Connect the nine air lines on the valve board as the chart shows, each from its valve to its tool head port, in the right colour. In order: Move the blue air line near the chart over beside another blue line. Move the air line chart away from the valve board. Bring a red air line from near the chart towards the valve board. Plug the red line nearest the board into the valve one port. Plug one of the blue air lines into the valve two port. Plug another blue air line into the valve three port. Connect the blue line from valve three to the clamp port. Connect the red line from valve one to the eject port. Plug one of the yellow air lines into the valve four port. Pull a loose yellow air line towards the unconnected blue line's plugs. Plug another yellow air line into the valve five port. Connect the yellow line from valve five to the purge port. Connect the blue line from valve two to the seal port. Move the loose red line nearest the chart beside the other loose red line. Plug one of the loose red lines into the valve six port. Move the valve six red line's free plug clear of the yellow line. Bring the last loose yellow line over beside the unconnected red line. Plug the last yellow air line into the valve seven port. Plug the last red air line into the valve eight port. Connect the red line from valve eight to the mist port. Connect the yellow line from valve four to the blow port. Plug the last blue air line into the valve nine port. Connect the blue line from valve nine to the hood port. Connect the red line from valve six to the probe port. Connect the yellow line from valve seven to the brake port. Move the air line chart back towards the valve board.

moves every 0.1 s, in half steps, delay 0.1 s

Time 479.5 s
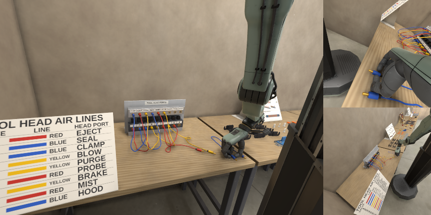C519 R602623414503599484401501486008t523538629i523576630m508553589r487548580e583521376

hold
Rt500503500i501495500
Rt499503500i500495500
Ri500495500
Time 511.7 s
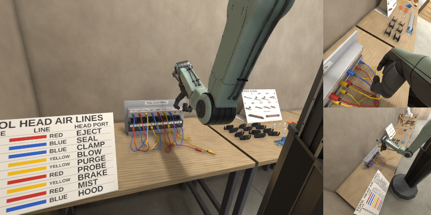C519 R532574454463592507590534528009t522536628i524577630m507552589r487548579e542535357

R499502502
hold
hold
hold
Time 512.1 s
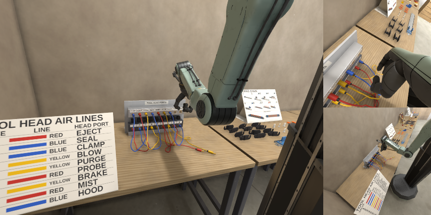C519 R532574454463593507590534528009t522536628i524576630m507552589r487548579e543535356

hold
R500500500
hold
hold
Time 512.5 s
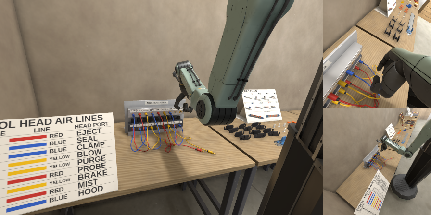C519 R532574454463593507590534527009t522536628i524576630m507552589r487548579e543535356

R504500495500490500500
R510504494500476500500
R515508492500462500500
R519508489500450500500
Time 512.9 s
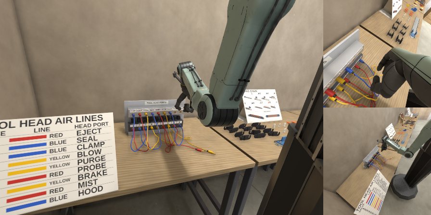C519 R533574453462593502586534539009t522536628i524576630m507552589r487548579e543535355

R519508487500442500500
R521510484501440498500
R522512482503440499500
R521510484503440499500
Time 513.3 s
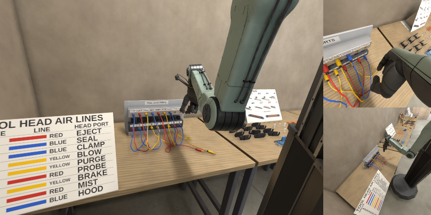C519 R538577449466593485561534572009t522536628i524576630m507552589r487548579e546536350

R521512484503440499500
R521512484503440499500
R520512481503440499500
R518512480503438499500
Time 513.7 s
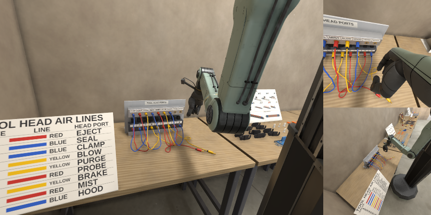C519 R543579445476593473522532592009t522536628i524576630m507552589r487548579e548537347

R518514480503438499500
R520514481505440498500
R518514480504440500500
R519514478504440500500
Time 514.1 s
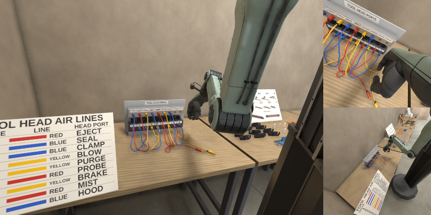C519 R548582440491594468477529593009t522536628i524576630m507552589r487548579e550537348

R518514480504438500500
R517516477504438500500
R517516479504440500500
R517518479504440500500
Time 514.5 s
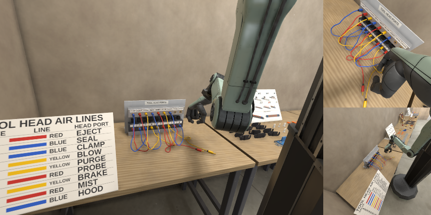C519 R552586435506596472437526573009t522536628i524576630m507552589r487548579e551536350

R517520479504440502500
R514520480504440502500
R513522482504438500500
R511524481504438500500
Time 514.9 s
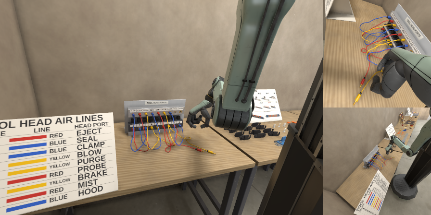C519 R556590431517597481410523537009t522536628i524576630m507552589r487548579e553536353

R508528484502440501500
R507530486502440501500
R504532487502438501500
R502532487502438501500
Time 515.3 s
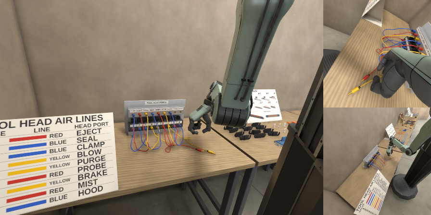C519 R558597428522597493403522492009t522536628i524576630m507552589r487548579e553535356

R500534491500440500500
R498534495498440499500
R495534497496440498500
R494534499495440497500
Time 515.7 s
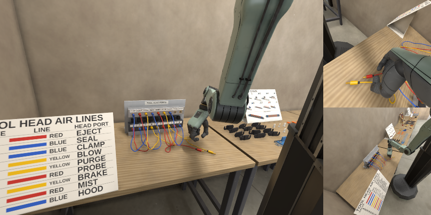C519 R558605427523597503417522448009t522536628i524576630m507552589r487548579e553534360

R493532501492442498500
R492526503492448498500
R493520501495462497500
R496514503496474498500
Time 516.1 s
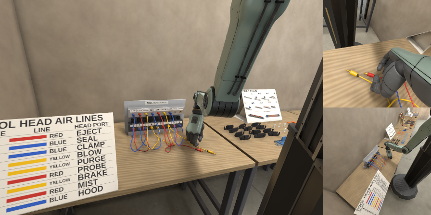C519 R557611427522597508446519418009t522536628i524576630m507552589r487548579e550532367

hold
hold
R500500500500500500500
hold
R501502498500498500500
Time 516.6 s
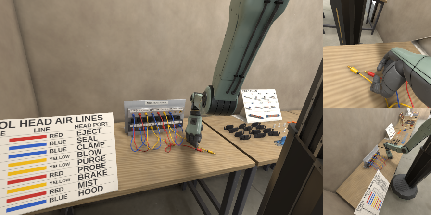C519 R556613427522597508453518413009t522536628i524576630m507552589r487548579e549531369

R505516494500494500500
R509530491498490499500
R506538492498492499500
R502536496
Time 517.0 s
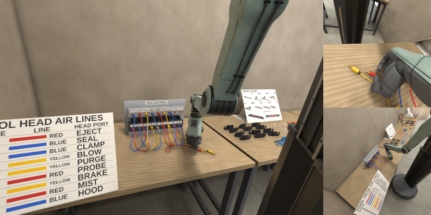C519 R558616426522597508457517411009t522536628i524576630m507552589r487548579e549531369

R499526497497502501500
R498514495494506504500
R497506492490510506500
R495502491489512508500
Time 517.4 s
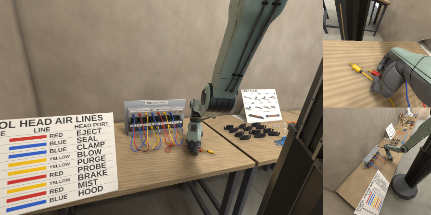C519 R557623425521598506456514411009t522536628i524576630m507552589r487548579e550530373

R496502489488512506500
R497502492488510506500i500501501
R497500492490508506500
R496500494493508505500
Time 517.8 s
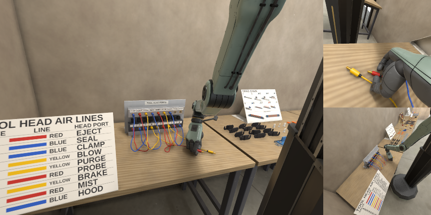C519 R556623423516599495448504414009t522536628i524576630m507552589r487548579e552527378

hold
R501500498
hold
R500500500
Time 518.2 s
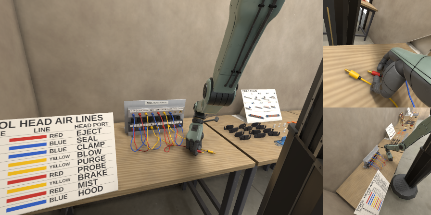C519 R556623422513599492445500416009t522536628i524577631m507552589r487548579e553526380

hold
hold
hold
R499502502
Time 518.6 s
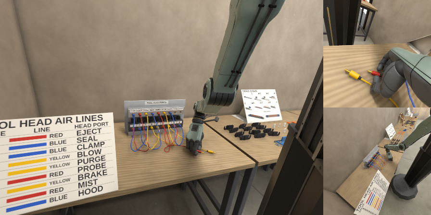C519 R556623422513599492445500416009t522536628i524577631m507552589r487548579e553526380

Ri499499500
hold
hold
Rt500503500i500497500
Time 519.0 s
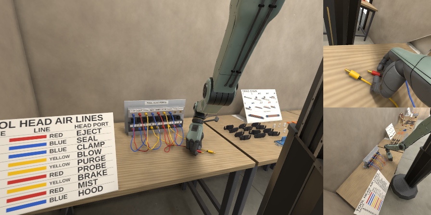C519 R556623422513599492445500416009t522536628i523576630m507552589r487548579e553526380

Rt500504500i501495500
hold
Ri501495500
Rt500502500i500495500
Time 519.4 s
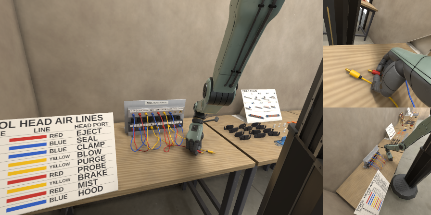C519 R556623422513599492445500416003t523540628i524572630m507552589r487548579e553526381

hold
Rt500499500i500499500
Rt500503499i501496499m500501498r500500499
Rt500505498i501494497m501500496r500500496
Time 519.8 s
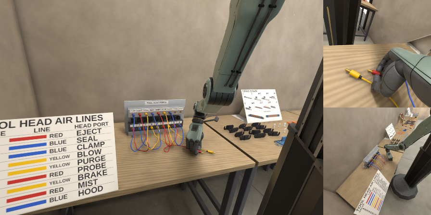C519 R556623422513599492445500416002t523540628i524570631m507552589r487548579e553526380

Rt500506498
R500498500i501494497m500500496r500500496
R500492500m500500496r500500497
R500484500t501506498m500500496r500500497
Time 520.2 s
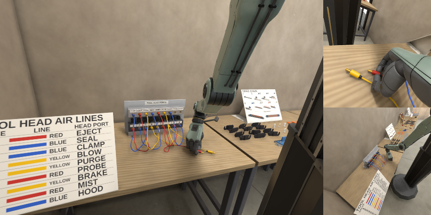C519 R556623422513599492445501416000t522541628i525568630m508552584r487548575e553526380

R501478498m500500496r500501497
R499474497
R498470499m500500496r500501497
R500470500
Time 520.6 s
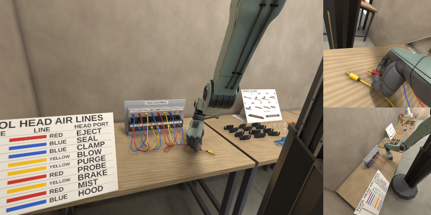C519 R556617422513599492445501416000t522541628i525568630m508552580r487549571e552528377

R501476498m500501497r500501497
R500484500
hold
Rm500501499r500501499
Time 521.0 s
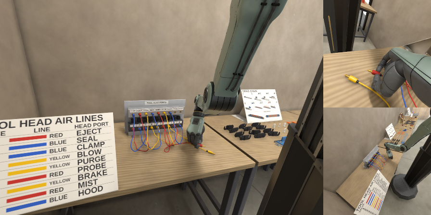C519 R556613422513599492445501416001t522541628i525568630m508553576r487550568e552529374

hold
hold
R502496501500510500500
R504490502500522500500
R504486500500534500500
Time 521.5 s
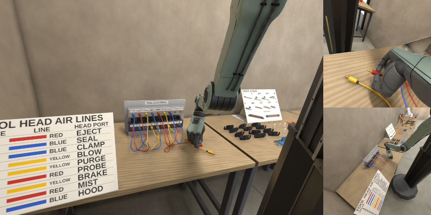C519 R556612422513599491441501419001t522541628i525568630m508554576r487551567e552529374

R506482501500544500500
R508478502500550500500
R509474504498552499500
R508472506496554498500
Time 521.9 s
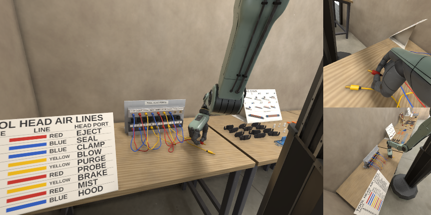C519 R557608422510599487417501444001t522541628i525568630m508554576r487551567e555530371

R505472507496554498500
R500472509496554498500
R498474513495552497500
R497474512492552498500
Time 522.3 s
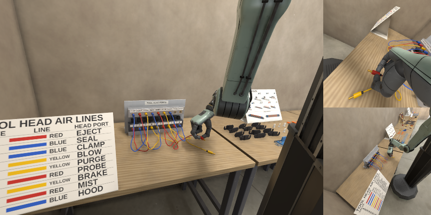C519 R558601424505598481401501483001t522541628i525568630m508554576r487551567e558532366

R495474515492554498500
R492476516493554497500
R490478517493552497500
R489478519493552497500
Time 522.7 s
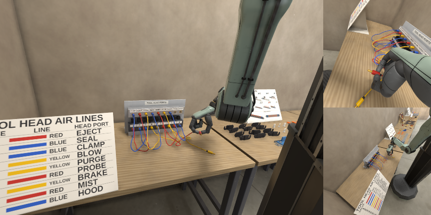C519 R556596427498597474403504524001t522541628i525568630m508554576r487551567e558533361

R489478519490552497500
R488478521490552497500
R488478521492554498500
R486480520492554498500
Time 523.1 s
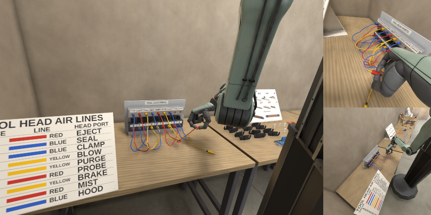C519 R553591432488595470421509560001t522541628i525568630m508554576r487551567e556535356

R486480520492552498500
R486480520490552497500
R486480520489554499500
R486482520491552500500
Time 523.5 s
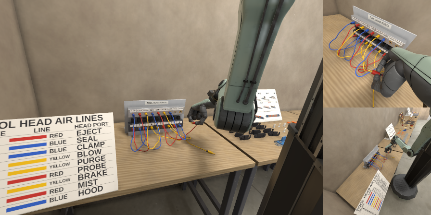C519 R550586436477592470451516586001t522541628i525568630m508554576r487551567e553536350

R486480520494552499500
R486480520494554499500
R486482520491554500500
R484482519493554501500
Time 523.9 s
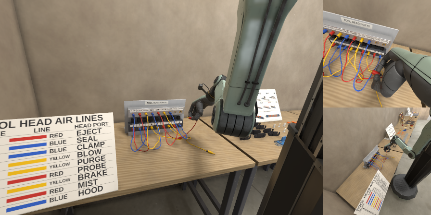C519 R546581441466591476490522597001t522541628i525568630m508554576r487551567e551537345

R486482520493552501500
R484482519493552501500
R484482519495554502500
R483482516495554502500
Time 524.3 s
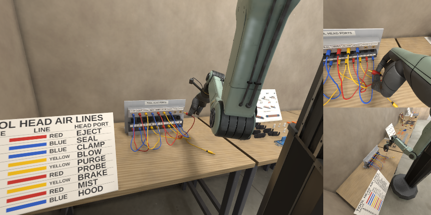C519 R542577446457589487529528592001t522541628i525568630m508554576r487551567e549537342

R483482516495554502500
R483484516496554503500
R485484517496552503500
R483484516496554503500
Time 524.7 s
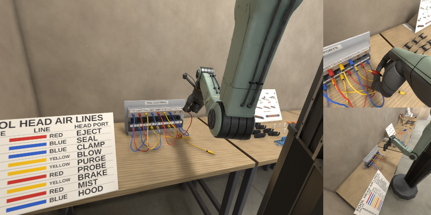C519 R539574451453588503563532571001t522541628i525568630m508554576r487551567e548537341

R483484516499554502500
R485486513499550502500
R484488510496544503500
R487490509497534501500
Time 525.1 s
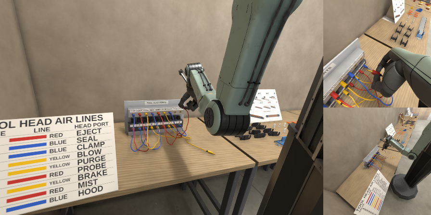C519 R535570454456587520585534540001t522541628i525568630m508554576r487551567e546537345

R492494507500524500500
R496496503
R499498502500502500500
hold
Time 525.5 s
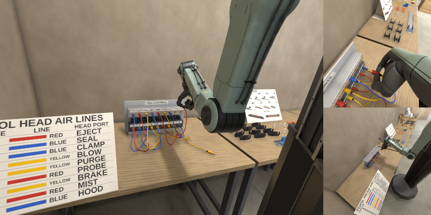C519 R534569456459587526590534527001t522541628i525568630m508554576r487551567e545537348

hold
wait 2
R497516510494502499500
R494534522486502498500
R491552533479502497500
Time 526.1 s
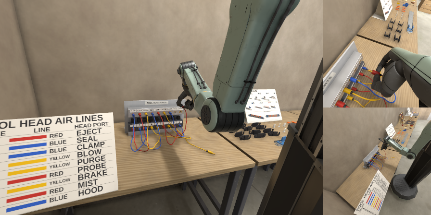C519 R534571457459588525590534526001t522541628i525568630m508554576r487551567e544536350

R488562543476504495500
R483558541476504495500
R480544533478504496500
R485526522487502496500
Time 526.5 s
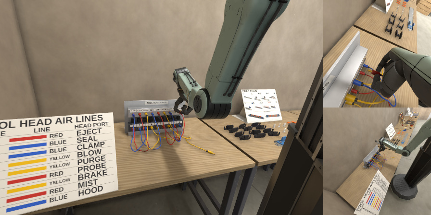C519 R531583465462592510592536518001t522541628i525568630m508554576r487551567e541532365

R490510515495500497500
R496500509
hold
hold
